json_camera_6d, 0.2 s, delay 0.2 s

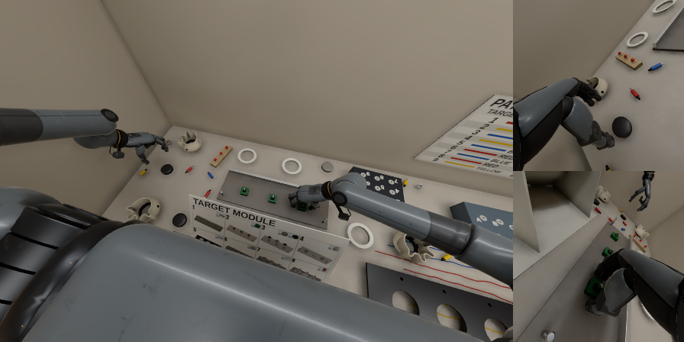R 187 140 697, 0 54 84, -96 -23 15, 52, tips 16 12 124, 27 81 124, 6 81 125, -13 40 64. L -428 -70 728, 0 54 84, -58 68 -44, 73, tips 17 -2 124, 28 -91 125, 6 -91 125, -13 -40 66. Base. Head 17 57. Camera 692, 0 -54 -84
{"right": {"position": [0.187, 0.140, 0.697], "rotation": [-0.269, 0.812, -0.518, -0.963, -0.225, 0.148], "gripper": 0.052, "thumb": [0.016, 0.012, 0.124], "index": [0.027, 0.081, 0.124], "middle": [0.006, 0.081, 0.125], "ring": [-0.013, 0.040, 0.064]}, "left": {"position": [-0.428, -0.070, 0.728], "rotation": [0.811, 0.493, -0.315, -0.585, 0.679, -0.443], "gripper": 0.073, "thumb": [0.017, -0.002, 0.124], "index": [0.028, -0.091, 0.125], "middle": [0.006, -0.091, 0.125], "ring": [-0.013, -0.040, 0.066]}, "base": [0.000, 0.000, 0.000], "head": [0.299, 1.000]}

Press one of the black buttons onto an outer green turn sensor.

{"right": {"position": [0.188, 0.120, 0.669], "rotation": [-0.269, 0.812, -0.518, -0.963, -0.225, 0.148], "gripper": 0.070, "thumb": [0.016, 0.003, 0.124], "index": [0.028, 0.090, 0.124], "middle": [0.006, 0.090, 0.125], "ring": [-0.013, 0.040, 0.067]}, "left": {"position": [-0.428, -0.070, 0.728], "rotation": [0.811, 0.493, -0.315, -0.585, 0.679, -0.443], "gripper": 0.072, "thumb": [0.017, -0.003, 0.124], "index": [0.028, -0.091, 0.125], "middle": [0.006, -0.091, 0.125], "ring": [-0.013, -0.041, 0.066]}, "base": [0.000, 0.000, 0.000], "head": [0.299, 1.000]}
